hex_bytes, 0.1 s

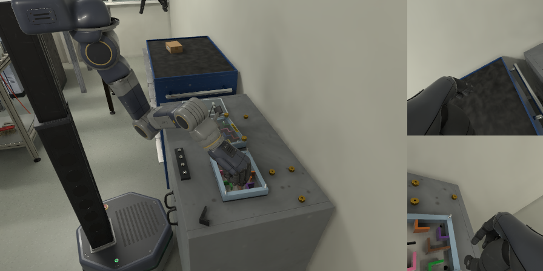R 93 551 521, 8 100 -2, 89 -8 -46, 11, tips 15 29 124, 15 65 125, 6 44 74, -10 40 66, -21 39 60. L -233 260 1325, 0 100 0, -90 0 -45, 96, tips 15 12 123, 21 -106 124, 4 -106 125, -13 -107 122, -28 -104 102. Base. Camera 643, 0 60 80, 100 0 0

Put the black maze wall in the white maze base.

7CA7E680280880E728E34800800800800800800800800800800800800800800800800800800800800800000800800800800800800800800800800800800800800800800800800
